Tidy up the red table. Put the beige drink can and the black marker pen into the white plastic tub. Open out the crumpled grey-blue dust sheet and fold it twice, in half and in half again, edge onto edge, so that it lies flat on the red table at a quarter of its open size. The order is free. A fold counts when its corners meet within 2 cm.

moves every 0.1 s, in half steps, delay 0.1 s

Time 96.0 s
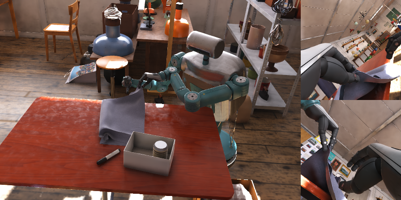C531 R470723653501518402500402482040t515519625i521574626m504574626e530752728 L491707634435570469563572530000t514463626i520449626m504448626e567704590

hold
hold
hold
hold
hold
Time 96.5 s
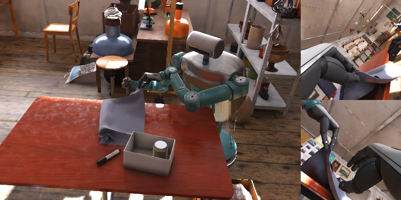C531 R470724653502517401500401483040t515519625i521574626m504574626e531753727 L491707634435570469563572530000t514463626i520449626m504448626e567704590

hold
hold
R480510501498504500500t500499500i500501500m500502500
R460522502496506501500t500494500i500506500m500506500
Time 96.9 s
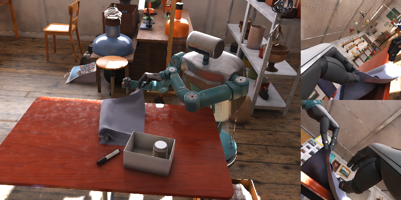C531 R469724653501517401500401483040t515519625i521574626m504574626e531753727 L491707634435570469563572530000t514463626i520449626m504448626e567704590

R442534503494508501500e466496475
R430540503494508501500
R421542503492510499500
R423540500492510499500
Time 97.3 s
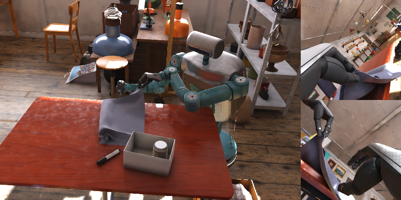C531 R456731654496512401500401488051t515514625i521580626m504580626e524752721 L491707634435570469563572530000t514463626i520449626m504448626e567704590

R431534489494510501500
R442524477496510501500
R458514464498508500500
R475508459500506500500
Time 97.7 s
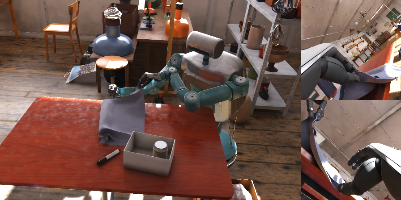C531 R442737650489507401499400493051t515514625i521580626m504580626e513749711 L491707634435570469563572530000t514463626i520449626m504448626e567704590

R487502460
R494498462
R497498466
R499500470
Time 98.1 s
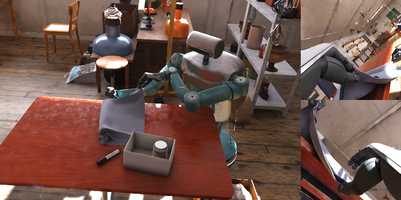C531 R440737642487507401499400493051t515514625i521580626m504580626e510747704 L491707634435570469563572530000t514463626i520449626m504448626e567704590

R499500480
hold
hold
hold
